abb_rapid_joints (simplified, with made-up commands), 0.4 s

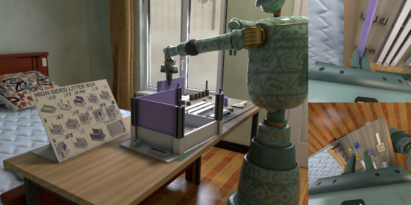R joints 112 46 -97 98 -115 114 -75, 481 -234 1133, 0 0 -100, -100 0 0, 24. L joints 84 24 -86 45 113 -99 -28, 623 266 949, 0 0 -100, -98 -19 0, 5. Torso joints 373. Base. Camera -746 1544 1265, 75 -62 -23, -64 -77 0
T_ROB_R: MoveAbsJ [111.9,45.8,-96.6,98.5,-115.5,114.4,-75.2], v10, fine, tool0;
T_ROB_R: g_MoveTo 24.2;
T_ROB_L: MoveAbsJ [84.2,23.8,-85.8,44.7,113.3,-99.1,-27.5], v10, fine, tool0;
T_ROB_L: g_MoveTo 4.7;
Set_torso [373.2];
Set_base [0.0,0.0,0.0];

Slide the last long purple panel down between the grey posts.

T_ROB_L: MoveAbsJ [92.4,29.8,-84.3,55.2,122.2,-112.3,-17.2], v300, fine, tool0;
T_ROB_L: g_MoveTo 0.0;
